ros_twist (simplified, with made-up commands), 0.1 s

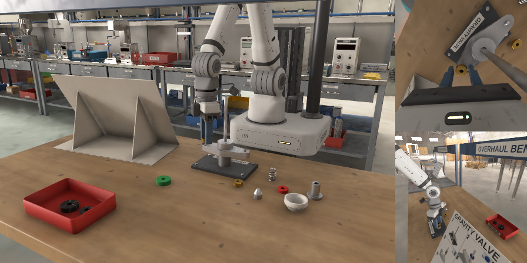R 458 -51 88, 0 0 -100, 67 74 0, 35. Base. Camera 1275 421 420, -81 -50 -31, -52 85 -1

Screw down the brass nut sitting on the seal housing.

twist: {linear: {x: 0.000, y: 0.000, z: 0.000}, angular: {x: 0.00, y: 0.00, z: 0.00}}
gripper: {position: 0.035}
cmd_vel: {linear: {x: 0.000, y: 0.000}, angular: {z: 0.00}}
